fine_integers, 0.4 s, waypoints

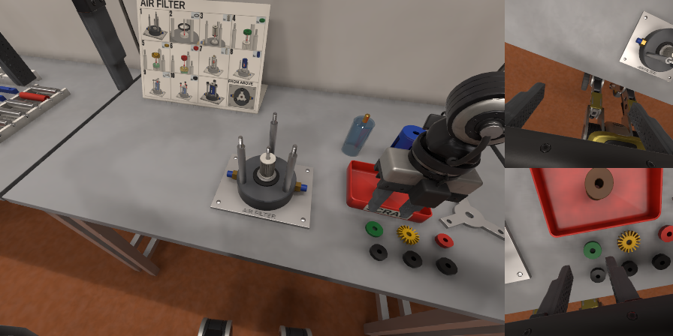R 332 -226 86, 0 0 -100, -14 -99 0, 44. L 331 229 314, 0 0 -100, 0 -100 0, 110. Base. Head 5 50. Camera 117 7 429, 64 6 -77, 9 -100 0
33175,-22552,8556,31322,-2230,-59,4374,33139,22947,31394,31399,-3,-10,11000,0,0,0,861,8733

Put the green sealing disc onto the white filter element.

32681,-22961,2447,31314,-2245,-29,4374,33138,22946,31389,31407,-4,-9,11000,-2,-2,-3,861,8712
